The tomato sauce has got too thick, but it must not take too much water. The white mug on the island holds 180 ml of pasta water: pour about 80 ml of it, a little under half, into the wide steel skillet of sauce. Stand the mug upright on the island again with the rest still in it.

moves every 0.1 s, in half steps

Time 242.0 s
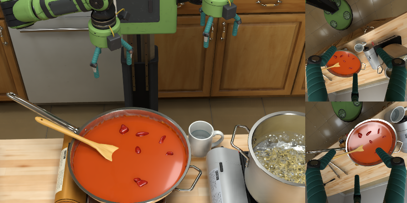C546 R464724499500600500600500503102e404694521 L539718523500600500600500503102e588673572

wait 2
L504500498500496500500
L510500498499490501500
L520500497497482503500
L530500495496474504500e515508522
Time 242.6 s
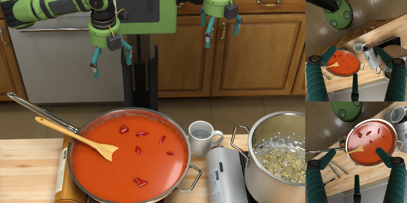C546 R464724499500600500600500503102e404694521 L541718523499600499600501507102e589673572

L541502495496464504500e519510529
L549502494494456506500e522514535
L555504494495448509500e527522539
L561508494493442510500e528528543
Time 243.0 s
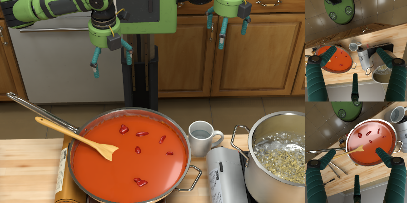C546 R464724499500600500600500503102e404694521 L548718522496600496596504529102e593676577

L566512497495436511500e531534546
L571518498496430516500e535540547
L571524498498424520500e535548547
L572532497499422521500e537556546
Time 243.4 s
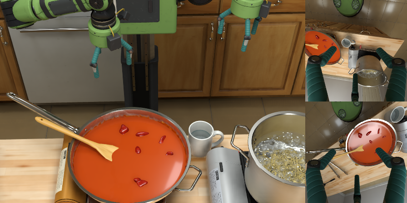C546 R464724499500600500600500503102e404694521 L558720521490599491578513562102e598682585

L568540498502418524500e535564541
L564548497505418527500e535572536
L554558496508418529500e533578529
L542566490511420532500e532584519
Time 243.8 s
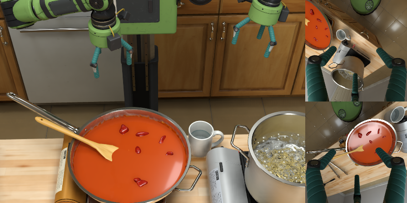C546 R464724499500600500600500503102e404694521 L569727521481597486540521589102e604693591

L529574486515422534500
L514578483518424533500e523590497
L498582476524428533500e518590484
L481584471526432530500e513588471
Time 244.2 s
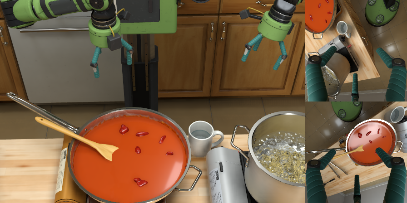C546 R464724499500600500600500503102e404694521 L573739519469594484495515599102e608708592

L464584466529438530500e507586460
Re500502500 L449584463530444526500e503582448
L438580461533448523500e497574436
L430574458534454516500e491564425
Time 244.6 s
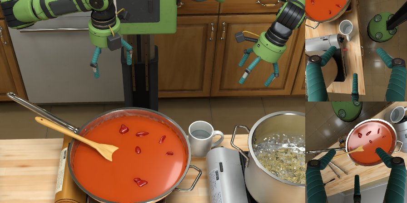C546 R464724499500600500600500503102e404694521 L567751514460591487465499594102e609721585

L421570458534458510500e484552418
L415564461534462505500e479540417
L413558464531466499500e475528416
L413552467528468494500e471516412
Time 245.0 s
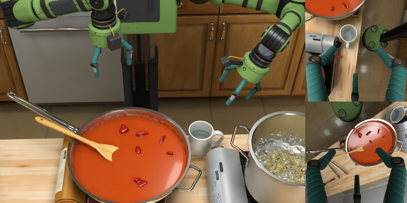C546 R464724499500600500600500503102e404694521 L553764506457590495443477579102e606729571

L417546471525470488500e468504415
L423540474524472484500e465494415
L431534476519474480500e462484420
L440530479516476477500e463478426
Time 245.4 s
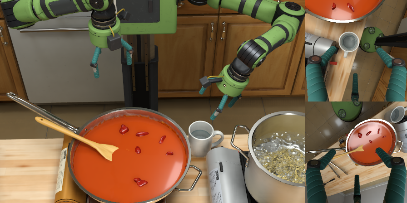C546 R464724499500600500600500503102e404694521 L541771502464593502430472565102e601729557

L450526480511476474500e463472435
L461524483508476471500e464468439
L473520482505478472500e465466447
L483518483502480472500e468466453
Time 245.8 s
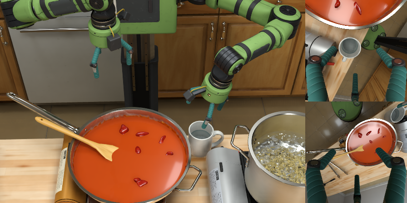C546 R464724499500600500600500503102e404695521 L533775499478597504418479554102e594725547

L490512485499482475500e471466461
Re500500500 L495512487498484476500e472468468
L501508487497486477500e475468474
L503506489497488480500e481472479
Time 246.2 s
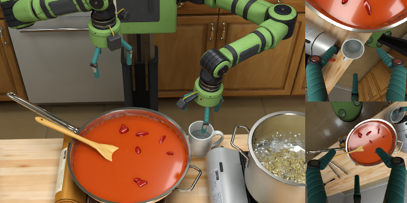C546 R464724499500600500600500503102e404694521 L532777496491600502411491546102e590719541

L504504490497490483500e483476483
L504502493497494489500
L504502496498496493500
hold
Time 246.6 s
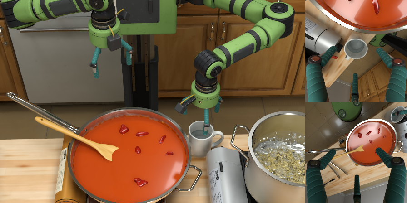C546 R464724499500600500600500503102e404695521 L533778495499600500409499542102e588716539

L501500499
hold
hold
L500506500500500500494
L499516501
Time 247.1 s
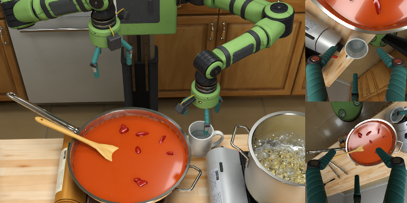C546 R464724499500600500600500503102e404695521 L533778495500600500409500541102e587716539

L499532501
L500550503
L500564503
L502572504
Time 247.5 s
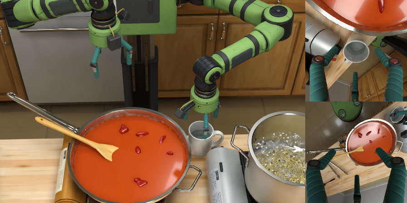C546 R464724499500600500600500503102e404695521 L533783495500600500409500541096e587719538

L501572501
L501566499
L501552499
L501538499
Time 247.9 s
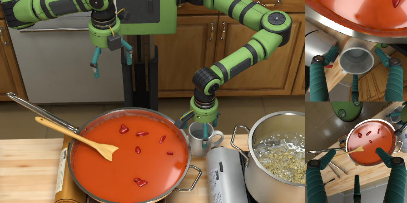C546 R464724499500600500600500503102e404695521 L533795495500600500409500541096e587724538

hold
L500510500
hold
L500500500500500500464
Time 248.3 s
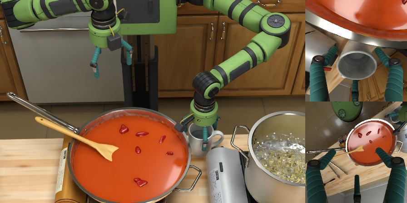C546 R464724499500600500600500503102e404695521 L533798495500600500409500541096e587725538

L500500500
hold
hold
hold
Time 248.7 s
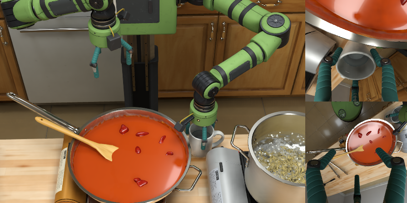C546 R464724499500600500600500503102e404695521 L533797495500600500409500541077e587725538

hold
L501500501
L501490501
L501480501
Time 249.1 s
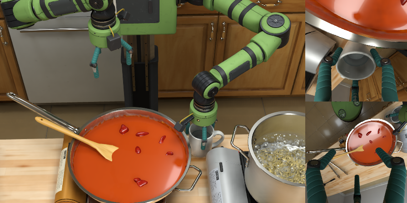C546 R464724499500600500600500503102e404695521 L533797495500600500409500541077e587725538

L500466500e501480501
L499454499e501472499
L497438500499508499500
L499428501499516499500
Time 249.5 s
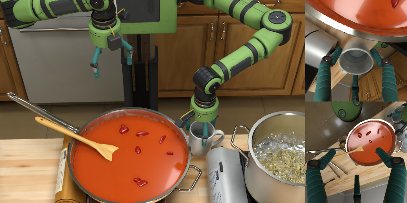C546 R464724499500600500600500503102e404694521 L533792495500600500409500542079e587722538

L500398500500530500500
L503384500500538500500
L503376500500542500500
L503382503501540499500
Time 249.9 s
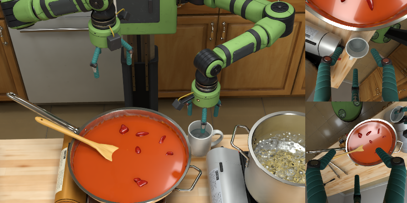C546 R464724499500600500600500503102e404694521 L533777495500600499417500555079e588715539

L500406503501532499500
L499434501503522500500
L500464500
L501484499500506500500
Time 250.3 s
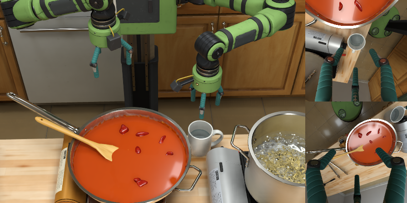C546 R464724499500600500600500503102e404694521 L533762495500600500428500569063e587710539

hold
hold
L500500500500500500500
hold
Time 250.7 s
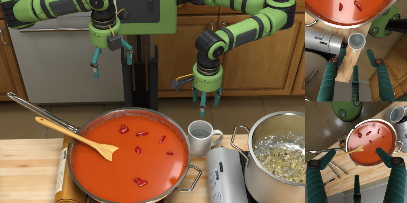C546 R464724499500600500600500503102e404694521 L533761495500600500429500570060e587710540

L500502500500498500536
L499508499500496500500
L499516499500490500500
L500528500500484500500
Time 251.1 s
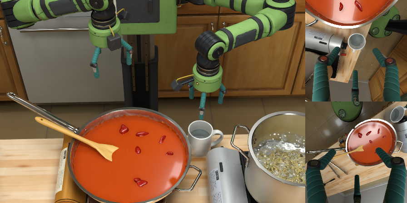C546 R464724499500600500600500503102e404694521 L533762495500600500427500569096e587710539

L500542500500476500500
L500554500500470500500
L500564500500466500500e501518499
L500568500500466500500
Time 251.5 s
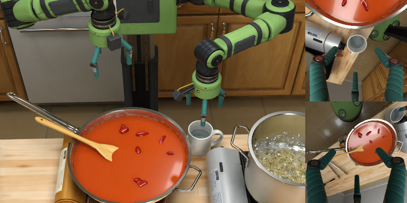C546 R464724499500600500600500503102e404694521 L533769495500600500418500557096e588713539

L500574500500466500500
L497578500500470500500
L497580500500478500500
L499578499500486500500
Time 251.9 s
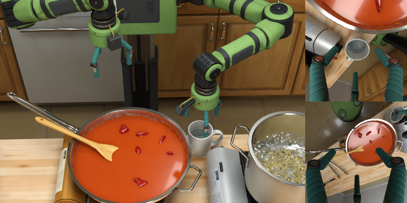C546 R464724499500600500600500503102e404694521 L533782495500600500409500542096e587717538

L500576500
L500572500
L500564503
L500550503
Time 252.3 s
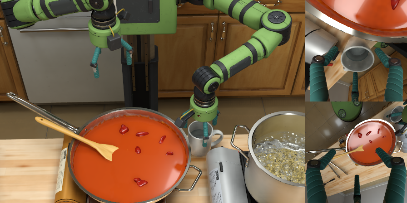C546 R464724499500600500600500503102e404694521 L533793495500600501408500539096e587723537

L500532503
L500516500
hold
hold
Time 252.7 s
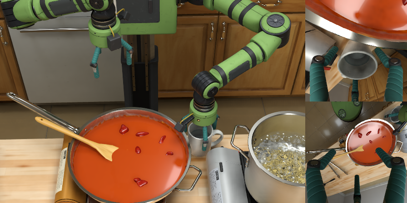C546 R464724499500600500600500503102e404694521 L533798495500600500408500539096e586725537

L500500500500500500464
hold
hold
hold
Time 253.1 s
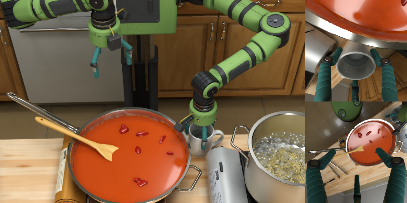C546 R464724499500600500600500503102e404694521 L533797495500600500408500539077e586725537

hold
hold
L500496500
L500488500
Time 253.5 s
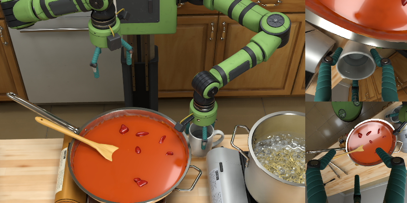C546 R464724499500600500600500503102e404694521 L533797495500600500408500539077e586725537

L500476500
L500466500
L500456500499502501500
L500448503499506501500
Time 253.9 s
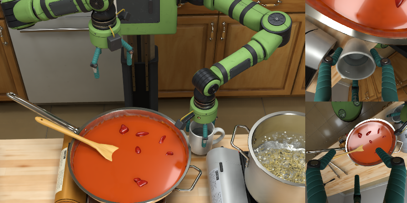C546 R464724498500600500600500503102e404694521 L533794495500600500408500540077e587723538

L501434501500514500500
L501418501500524500500e503460506
Re497498500 L501402501500534500500e503452506
L501388501500540500500
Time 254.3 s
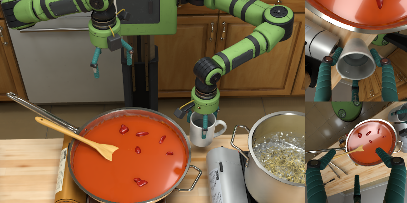C546 R464724498500600500600500503102e404695521 L533784495500600500412500547077e588718539

L499386501500540500500
L499396501499538499500
L499416501499530499500
L500438500500522500500
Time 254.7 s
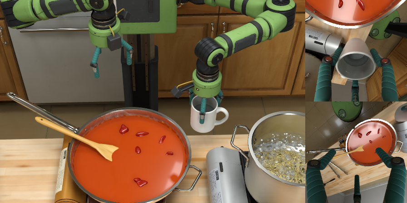C546 R464724499500600500600500503102e404694521 L533766496500600500425500567077e588711540

L500462500500514500500
L500480500
L500490500
hold
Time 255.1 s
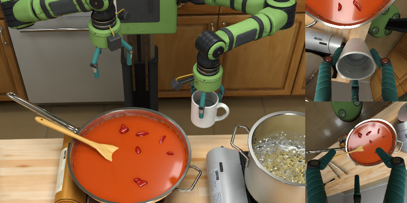C546 R464724498500600500600500503102e404694521 L533761496500600500430500571077e588709540

hold
hold
L491496495497502500500
L483496486494506500500
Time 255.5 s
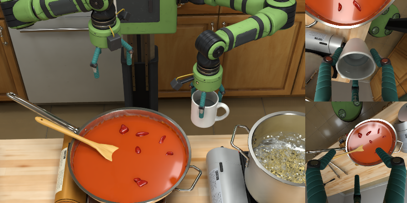C546 R464724498500600500600500503102e404694521 L533761495500600500430500571077e588709540

L464494474489512503500
L445494459482518508500
L425492445475524509500
L411492437469528512500
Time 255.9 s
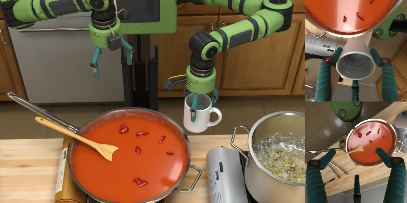C546 R464724499500600500600500503102e404694521 L526761490497600492436504577077e584709536

L402492435468530514500e458500466
L399492432467532518500e460504467
L399496432468532519500e461512469
L398500433467532521500e464518471
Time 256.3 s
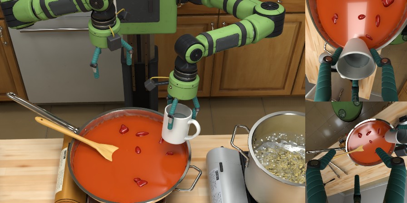C546 R464724498500600500600500503102e404694521 L511760479486596476449514585077e577710531

L401506436468532522500e468526475
L405508437467530524500e471530478
L409514442468530525500e475538482
L414518449468528528500e478544485
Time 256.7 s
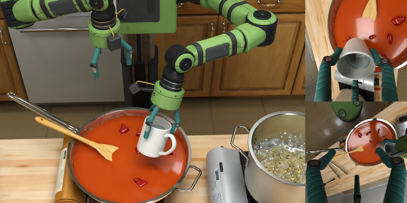C546 R464724498500600500600500503102e404694521 L495762468470588464462524589077e572715526

L425522457470526529500e491548492
L437520465470522529500
L458512477472514529500
L476508488475508526500
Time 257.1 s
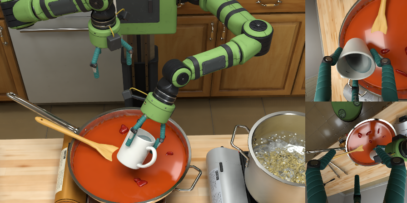C546 R464724498500600500600500503102e404694521 L484766462452576456469533589077e570722525

L490504496479504522500
L497500500482502519500
L500502503483502517500
L501502501486500517500
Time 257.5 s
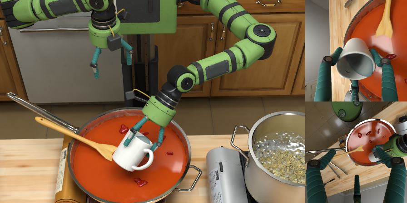C546 R464724498500600500600500503102e404694521 L483767461443565449467538586077e574728528

L501502501486500517500
L503502503486500517500
L503502503485500516500
L502502504485500516500
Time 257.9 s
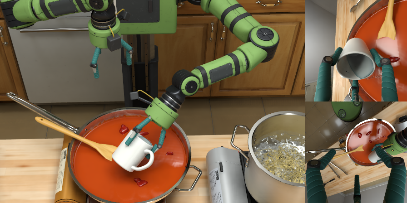C546 R464724498500600500600500503102e404694521 L483768461438556445463541584077e577733531

L503504503485500516500
L502504504486500517500
L504506504486500517500
L504504504486500517500
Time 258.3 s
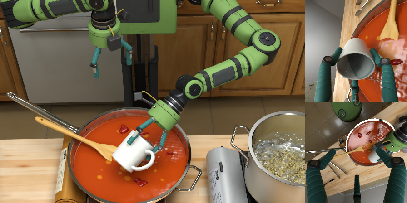C546 R464724498500600500600500503102e404694521 L483769461433545441459544580077e580739534

L504502504485500516500
L503496503486500515500
L503494503489500512500
hold
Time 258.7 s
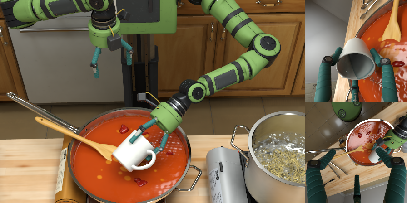C546 R464724498500600500600500503102e404694521 L484769462430535438455547576077e581745538

hold
hold
hold
L499498501500500500500
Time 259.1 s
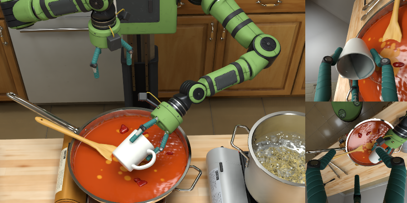C546 R464724498500600500600500503102e404694521 L484769462430534437455547576077e581746538

L499500501504500496500
L499502499508500488500
L497498497515500481500e489440468
L496492496522500474500e481420459
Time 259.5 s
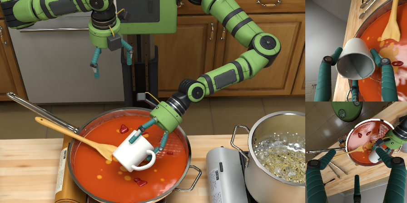C546 R464724499500600500600500503102e404694521 L484769462431540439457546578077e580742536

L496486496527500468500
L496484496530500465500
L497486500529500467500
L497488500525500471500
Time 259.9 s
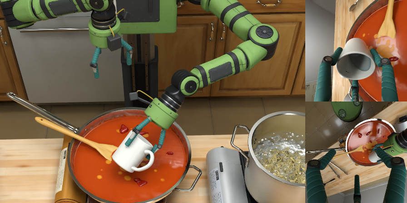C546 R464724498500600500600500503102e404694521 L483768461441561447465540585077e576728529

L499490501518500478500
L500492503511500486500
L501494501507500493500
hold
